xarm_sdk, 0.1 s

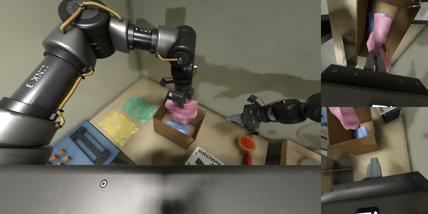R 388 -364 278, 29 50 -82, 87 -50 0, 0. L 427 -109 346, -9 -15 -98, 86 -51 0, 7. Base. Head 0 56. Camera 121 0 783, 56 0 -83, 0 -100 0
right.set_servo_cartesian([388.5, -364.3, 278.2, -180.0, -35.3, 59.9])
right.set_gripper_position(0)
left.set_servo_cartesian([427.4, -109.0, 346.3, 180.0, 10.2, 59.6])
left.set_gripper_position(51)
base.move(0.0, 0.0, 0.0)
head.move(0.1, 56.0)

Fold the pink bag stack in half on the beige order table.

right.set_servo_cartesian([388.4, -364.2, 278.2, -180.0, -35.3, 59.9])
left.set_servo_cartesian([427.4, -109.0, 346.4, 180.0, 10.2, 59.6])
left.set_gripper_position(33)
head.move(0.2, 56.0)
